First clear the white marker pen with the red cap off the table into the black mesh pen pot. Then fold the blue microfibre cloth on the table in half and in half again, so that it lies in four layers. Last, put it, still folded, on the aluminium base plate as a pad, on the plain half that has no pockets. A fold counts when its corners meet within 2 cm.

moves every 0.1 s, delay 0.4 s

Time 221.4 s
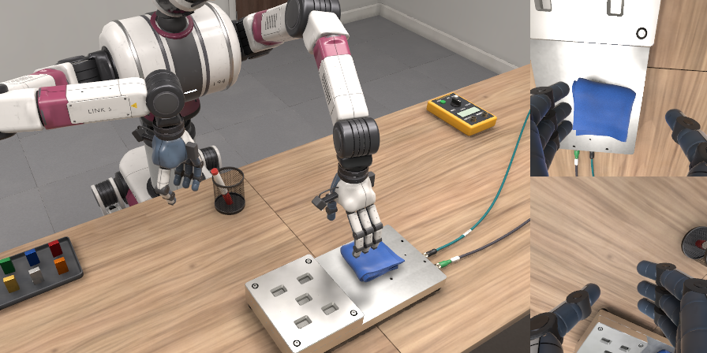C539 R448684461500600500543500590039t500471645i523528647m500528647r477527647e369626448 L539700447503600496452505588101t500560645i523441647m500442646r477442646e521610520

L502488537
L500489537
L498492535
L498496528
L499499521e508494518
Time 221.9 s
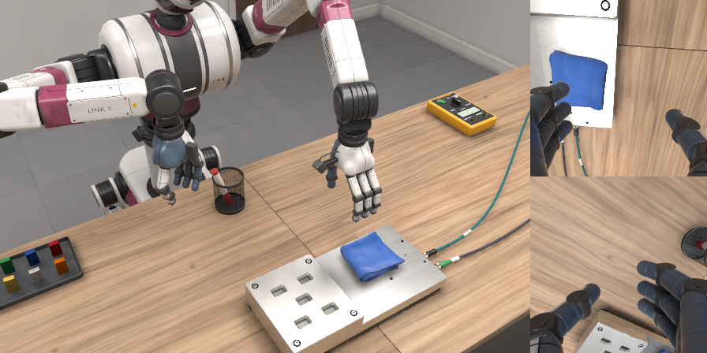C539 R448684461500600500543500590039t500471645i523528647m500528647r477527647e369625448 L540691464503600496452505588101t500560645i523441647m500442646r477442646e523595534

L500500513e514500515
hold
hold
hold
hold
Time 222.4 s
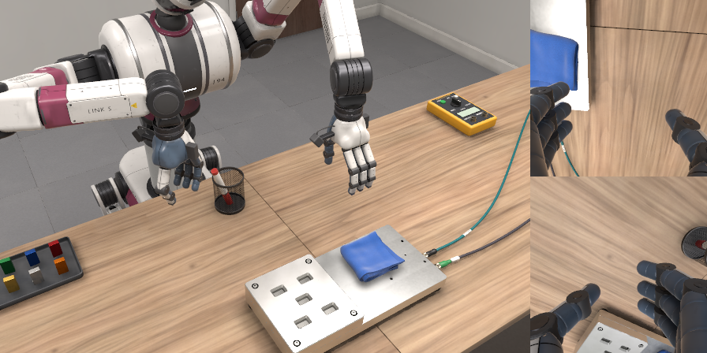C539 R448684461500600500543500590039t500471645i523528647m500528647r477527647e369626448 L540687480503600496452505588101t500560645i523441647m500442646r477442646e525586548

hold
L500500500
hold
hold
hold
